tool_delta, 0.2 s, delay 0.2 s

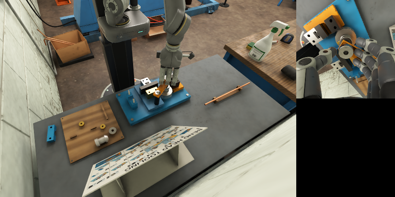R 111 560 551, 0 100 0, -9 0 -100, 43, tips 0 -34 176, 30 32 178, 0 32 179, -30 32 178. Base. Camera 729, 2 81 59, 100 -2 0

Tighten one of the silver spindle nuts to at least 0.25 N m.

R500500499500500397500t500499500i500500500m500500500r500499500 B500500500
